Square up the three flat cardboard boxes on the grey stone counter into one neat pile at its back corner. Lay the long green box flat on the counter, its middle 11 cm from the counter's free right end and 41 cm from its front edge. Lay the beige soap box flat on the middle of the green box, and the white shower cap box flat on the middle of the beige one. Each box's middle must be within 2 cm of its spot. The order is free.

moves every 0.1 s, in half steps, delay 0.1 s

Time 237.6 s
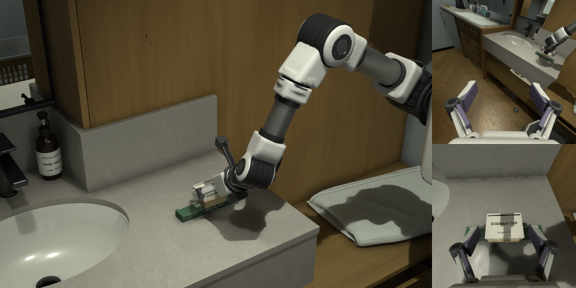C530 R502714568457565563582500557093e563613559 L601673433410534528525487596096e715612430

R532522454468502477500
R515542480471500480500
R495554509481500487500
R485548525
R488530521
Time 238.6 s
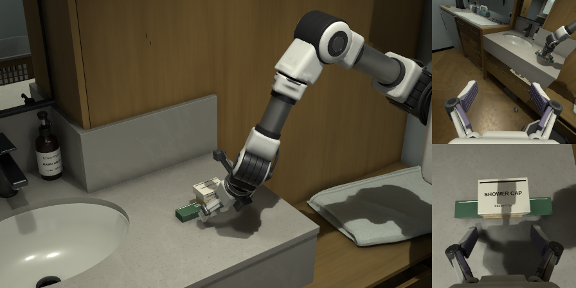C530 R506724561469584545583500556096e560614562 L601673433410534528525487596096e715612430

R488512521
R482512528499506498500
R478506530500512500500
R478502530500522500500
R478500530500530500500
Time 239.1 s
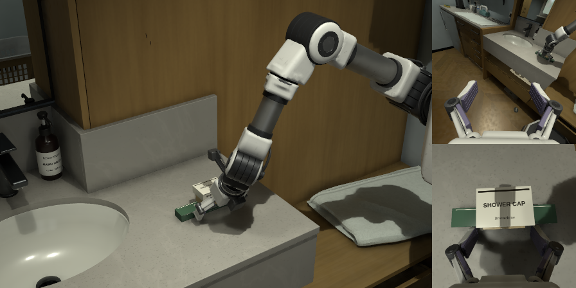C530 R502726566471584546585500553096e556616566 L601673433410534528525487596096e715612430

R479498532500536500500
R478500539500536500500
R479500549501534502500
R478500563501532502500
R482498570501526502500
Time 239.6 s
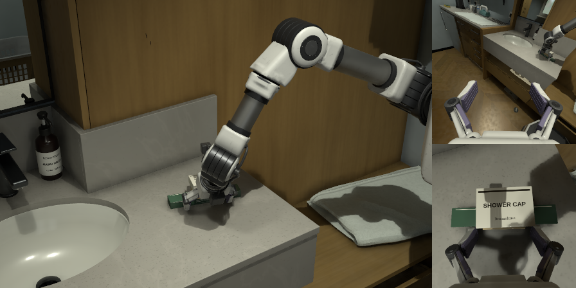C530 R497726574486584552596500527096e549621574 L601673433410534528525487596096e715612430

R486498575500518500500
R490498575
R493500576500498500500
R494498573501488502500
R494498573503478501500
